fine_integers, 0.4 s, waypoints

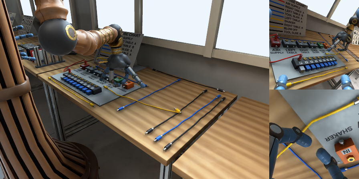R 389 -270 65, 2 -11 -99, 98 20 -1, 20, tips 0 -20 163, 146 0 157, 0 20 163, -145 0 158. L 122 296 244, 84 -55 2, -19 -26 95, 195, tips 0 110 179, 110 0 179, 0 -109 179, -109 0 179. Camera -220 -1006 505, 63 64 -44, 72 -70 0
38945,-27022,6518,19315,23687,-1147,1993,0,-1966,16301,14649,14,15700,-13,1986,16297,-14544,-31,15816,12212,29645,24437,15620,5371,10303,19540,0,10976,17861,11007,0,17862,-1,-10941,17936,-10927,-1,17931

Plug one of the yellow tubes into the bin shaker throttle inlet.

36621,-24299,8396,17373,26091,-72,1959,0,-2024,16308,14632,15,15716,-13,1950,16299,-14575,-35,15792,12209,29613,24449,15622,5380,10290,19540,0,11028,17867,11018,0,17854,-1,-10982,17921,-10993,-1,17949
